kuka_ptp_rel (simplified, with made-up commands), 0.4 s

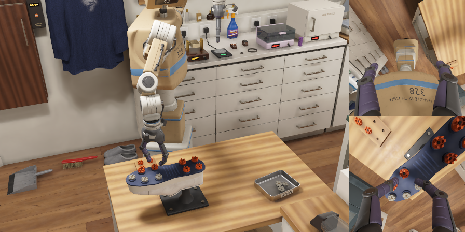R joints 155 48 97 89 26 38 135, 84 -714 1014, -1 0 -100, 92 -40 -1, 35, tips 0 -26 146, 0 25 146. L joints 162 -16 -119 78 -40 76 -68, 283 -27 1268, 0 0 -100, 0 -100 0, 126, tips 0 75 146, 0 -74 147. Torso joints 561. Base. Camera 361 -1873 1880, -14 86 -50, 99 14 -4

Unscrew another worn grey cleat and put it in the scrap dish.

R: PTP_REL {A1 0.01, A2 4.95, A3 2.89, A4 -11.40, A5 -0.69, A6 5.82, A7 2.27}
R: GRIP(34.8)
L: PTP_REL {A1 0.00, A2 0.10, A3 0.03, A4 0.13, A5 -0.02, A6 -0.08, A7 0.00}
